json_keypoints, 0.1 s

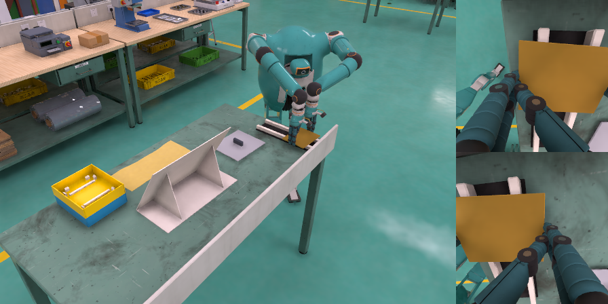R 588 -111 49, -1 2 -100, 67 -74 -2, 0, tips 0 24 142, 12 27 158, -12 27 158. L 511 -24 45, 1 -1 -100, 68 -73 2, 0, tips 0 -25 141, 12 -28 157, -12 -30 158. Base. Camera 2112 -596 1052, -82 8 -57, 9 100 0
{"right": {"points": [589.1, -113.0, 168.7, 581.0, -103.4, 48.9, 594.5, -118.2, 48.5], "thumb": [0.0, 24.4, 141.7], "index": [11.5, 26.7, 157.7], "middle": [-11.5, 26.6, 157.7]}, "left": {"points": [509.1, -22.9, 165.2, 517.5, -31.6, 45.4, 504.0, -16.9, 45.1], "thumb": [0.0, -25.4, 141.0], "index": [11.5, -28.0, 157.4], "middle": [-11.5, -29.7, 157.9]}, "base": [0.0, 0.0, 0.000]}

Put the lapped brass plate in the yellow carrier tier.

{"right": {"points": [584.3, -104.3, 178.8, 573.9, -92.5, 59.4, 587.4, -107.2, 58.5], "thumb": [0.0, 35.5, 134.3], "index": [11.5, -18.9, 144.2], "middle": [-11.5, -12.4, 147.2]}, "left": {"points": [511.2, -26.2, 178.2, 522.2, -37.8, 58.8, 508.7, -23.0, 57.8], "thumb": [0.0, -37.8, 132.3], "index": [11.5, 11.0, 146.9], "middle": [-11.5, -11.1, 156.4]}, "base": [-0.1, 0.0, 0.000]}
